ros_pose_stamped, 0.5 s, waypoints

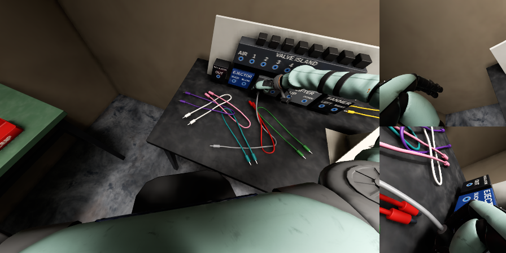R 529 -431 35, 26 -19 -95, 57 82 0, 0, tips 15 34 91, 16 42 92, 5 38 53. L 467 27 567, 0 0 -100, -100 0 0, 81, tips 13 10 103, 18 -89 104, 3 -90 105. Base. Head -8 56. Camera 110 -12 533, 47 -8 -88, -14 -99 1
right_pose: {position: {x: 0.5289, y: -0.4305, z: 0.0347}, orientation: {x: 0.297, y: 0.941, z: -0.050, w: 0.156}}
right_gripper: {position: 0.0000}
right_thumb: {thumb_x: 0.0148, thumb_y: 0.0341, thumb_z: 0.0911}
right_index: {index_x: 0.0161, index_y: 0.0417, index_z: 0.0917}
right_middle: {middle_x: 0.0055, middle_y: 0.0375, middle_z: 0.0530}
left_pose: {position: {x: 0.4669, y: 0.0268, z: 0.5674}, orientation: {x: -0.707, y: 0.707, z: 0.001, w: 0.000}}
left_gripper: {position: 0.0806}
left_thumb: {thumb_x: 0.0127, thumb_y: 0.0103, thumb_z: 0.1033}
left_index: {index_x: 0.0178, index_y: -0.0890, index_z: 0.1043}
left_middle: {middle_x: 0.0034, middle_y: -0.0895, middle_z: 0.1053}
base: {forward: 0.0000, left: 0.0000, turn_left: 0.000}
head: {pan: -0.140, tilt: 0.977}

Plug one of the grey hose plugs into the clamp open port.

right_pose: {position: {x: 0.5316, y: -0.4328, z: 0.0349}, orientation: {x: 0.298, y: 0.941, z: -0.050, w: 0.156}}
right_thumb: {thumb_x: 0.0158, thumb_y: 0.0412, thumb_z: 0.0870}
right_index: {index_x: 0.0180, index_y: 0.0356, index_z: 0.0877}
right_middle: {middle_x: 0.0055, middle_y: 0.0380, middle_z: 0.0542}
left_pose: {position: {x: 0.4668, y: 0.0269, z: 0.5674}, orientation: {x: -0.707, y: 0.707, z: 0.001, w: 0.000}}
